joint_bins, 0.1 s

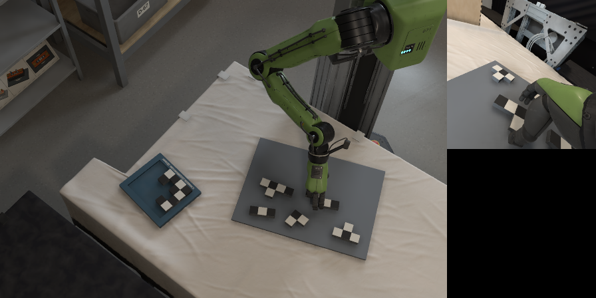R joints -36 36 126 -58 62, 307 -305 43, 6 10 -99, 87 -50 0, 69, tips 15 5 124, 24 89 126, 7 89 126, -10 40 66. Torso joints 725. Base. Camera 1036 -834 1753, -50 14 -86, 30 95 -1

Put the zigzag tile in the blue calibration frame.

129 126 126 130 126 185 128 128 128 128 128 128 128 128 128 128 128 128 128 128 128 128
